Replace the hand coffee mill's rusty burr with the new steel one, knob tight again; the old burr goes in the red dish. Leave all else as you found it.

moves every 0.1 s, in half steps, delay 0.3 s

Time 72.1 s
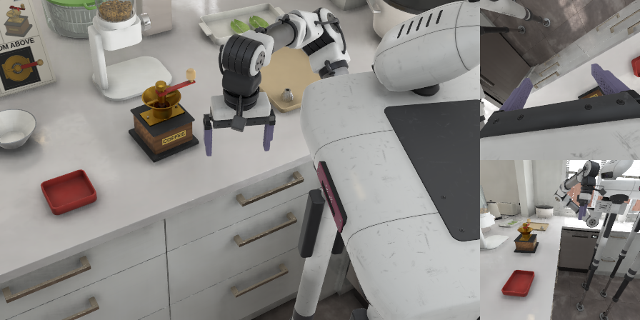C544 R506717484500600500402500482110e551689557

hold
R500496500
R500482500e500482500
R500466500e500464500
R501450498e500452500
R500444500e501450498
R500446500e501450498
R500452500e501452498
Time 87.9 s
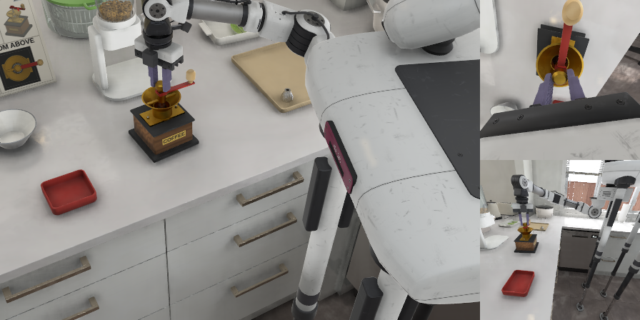C544 R458735560500600499591500458027e547696567

R503500503502386501500e504484499
R503500503500384500500e507478498
R503500503500384500500
R501500502500388500500
R502500501500422500500e498508501
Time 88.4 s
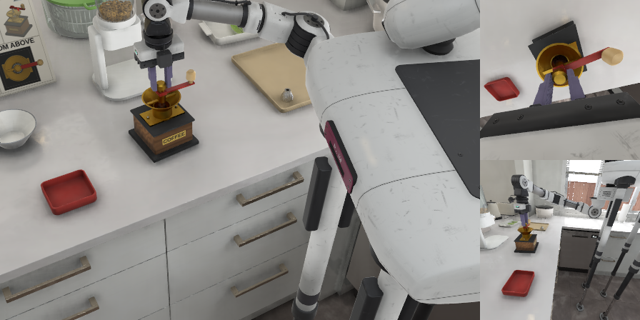C544 R459735560500600500584500554027e547697567

R502500501500464500500
hold
hold
R502500501500500500514
R502500501500500500509
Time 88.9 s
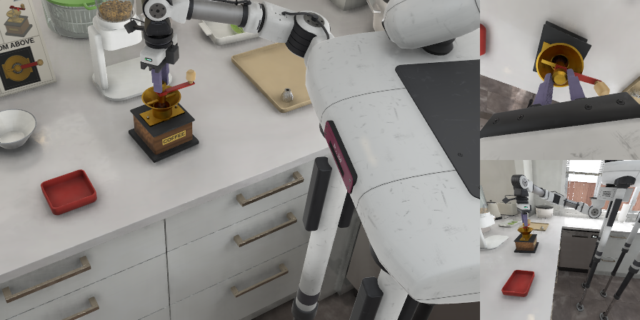C544 R459735560501600500534500594027e547697567

hold
hold
hold
hold
R500500500500504500500
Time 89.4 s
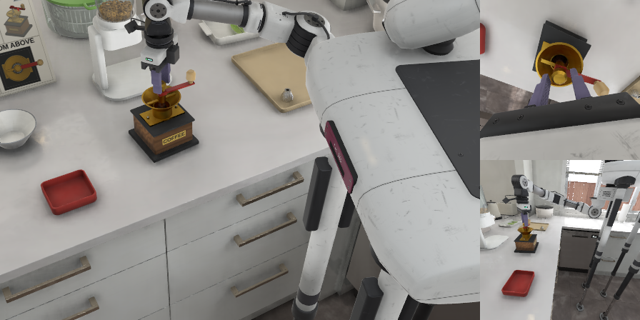C544 R459735560501600500533500594036e547697567

R500500500500536500500
R500500500500580500500e502490499
R500500500500606500500
R499498502500614500500e502488499
R498500499500614500500
R500502500500614500500e502486499
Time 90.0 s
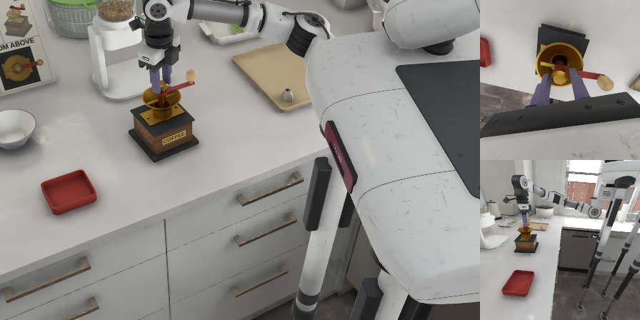C544 R459735560500600500556500583036e547696567

R501502498500614500500
R500498500500614500500e503482497
R498500499500614500500
R500500500500614500500e501482496
R501500498500614500500
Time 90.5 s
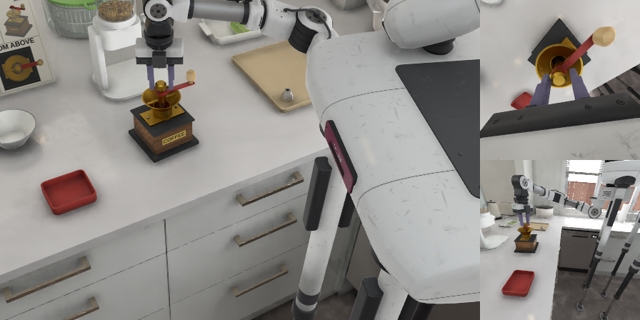C544 R459735560500600500599500487036e548693566

R500498500500614500500e504480495
R500500500500614500500
R500500500500614500500e504480495
R500500500500614500500
R500498500500614500500e502480494
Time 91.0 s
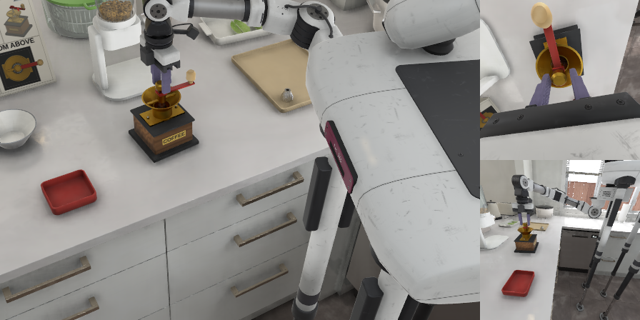C544 R459735560499600500551500414036e549689566

R500500500498614499500
R500500500500614500500e502478492
R500500500500614500500
R500498500500614500500e502496499
R500500500499614502500
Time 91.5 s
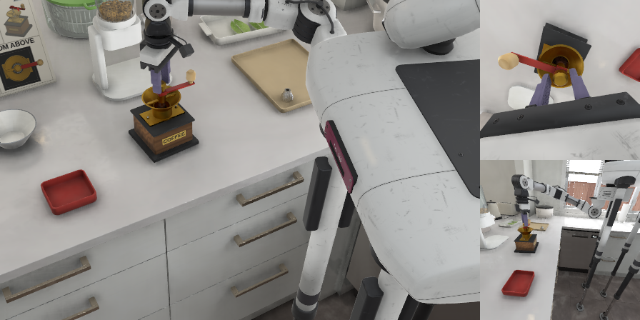C544 R459735560500600500454500411036e549685564

R501500502500614500500
R502500501500614500500e499504502
R500498500500614500500
R500500500500614500500
R500500500500610500500e502482492
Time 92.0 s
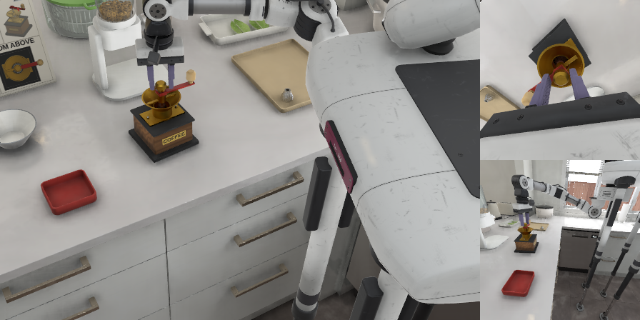C544 R459735560500600500400500491036e549682564

R498500499500578500500
hold
R500500500500508500500
R502500501500500500484
hold
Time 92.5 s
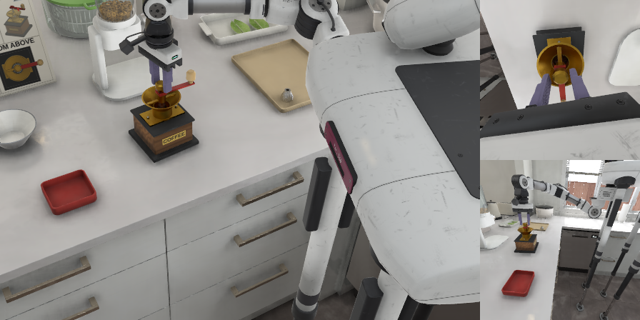C544 R459735560500600500433500574036e549681563

hold
hold
R501500498500496500500
R501500498500464500500
R501500498500420500500e500514506
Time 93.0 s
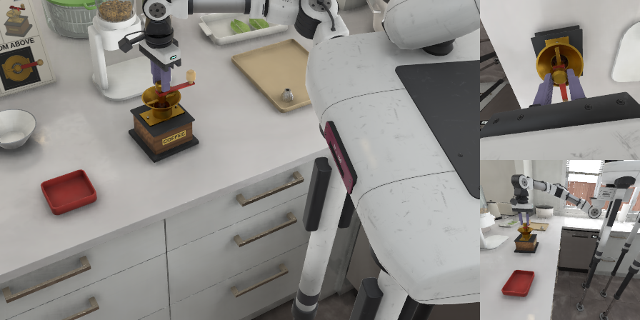C544 R459735561500600500435500576027e549681563

R501500498500392500490
R501500498500386500500e498520508
R501500498500384500500
R502502499500384500500e500518506
R502502499500384500500
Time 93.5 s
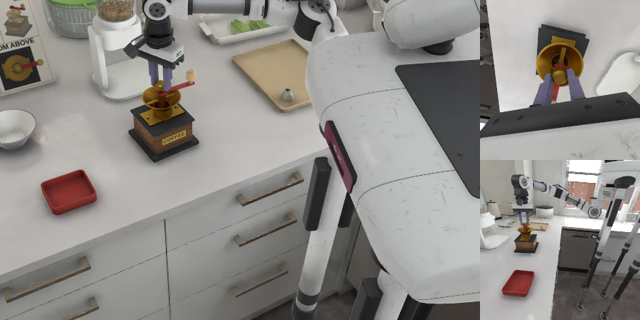C544 R459735561500600500405500531027e549684564

R505502497500384500500e500518506
R505502497498384499500
R505502497499384498500e499516504
R505502497499384498500
R505502497501384498500e499514504
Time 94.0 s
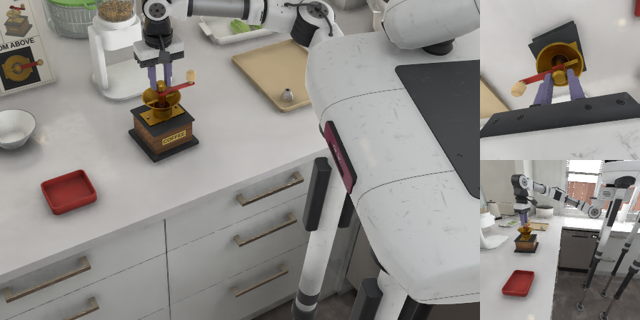C544 R458735561499600501423500436027e548689566

R507502498501384498500
R506502500501384498500e501510502
R506502500501384498500
R506502500501384498500
R506502502501384498500e499512502
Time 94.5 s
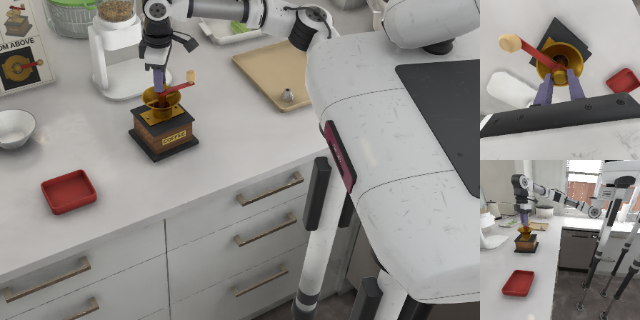C544 R458735560499600500513500401027e548693566

R506502502502384499500
R505502504502384499500e498506501
R505502504502384499500
R505502504500386500500e501508502
R503502503500386500500
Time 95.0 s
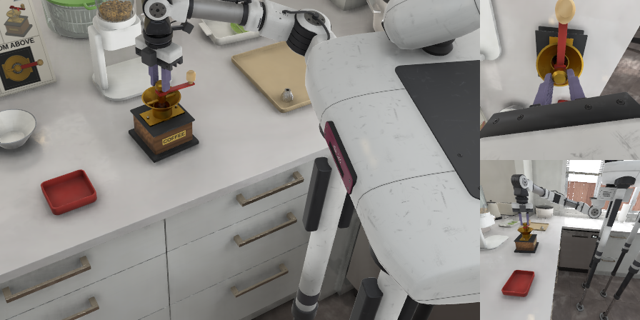C544 R458735560499600499591500458027e547696567

R503502503500386500500e504486499
R503502503502384501500e506482500
R501502502502384501500
R501502504500388500500e496508501
R499502502500422500500
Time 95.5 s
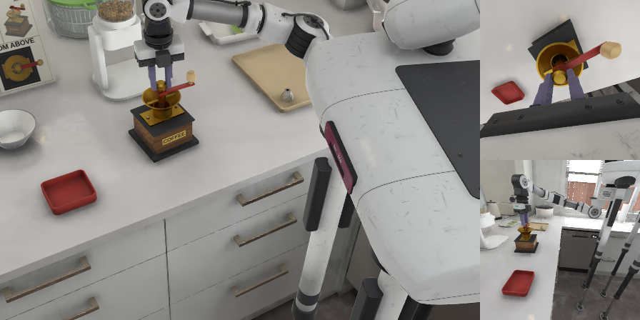C544 R459735560500600499589500545027e547697567

R499502502500464500500
hold
hold
R499502502500500500515
R499502502500500500509
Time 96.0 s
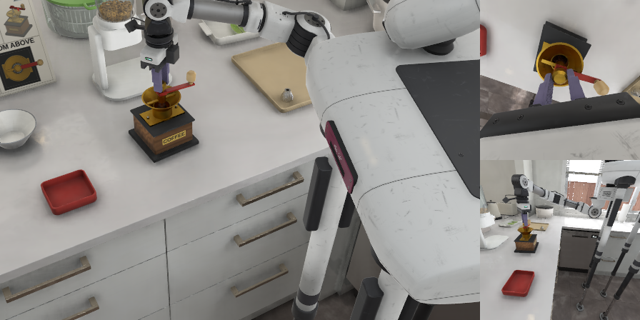C544 R459735560500600500534500594027e547697567

hold
hold
hold
hold
R500500500500504500500
